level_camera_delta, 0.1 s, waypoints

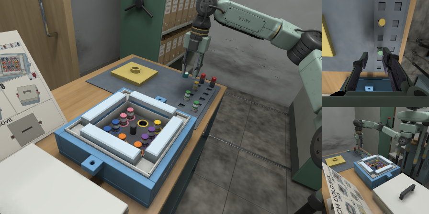R 161 327 715, -1 100 0, 88 0 -47, 38. Base. Camera 1260, 8 58 81, 99 -13 0

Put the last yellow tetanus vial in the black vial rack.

R540520540500501499500 B501500500
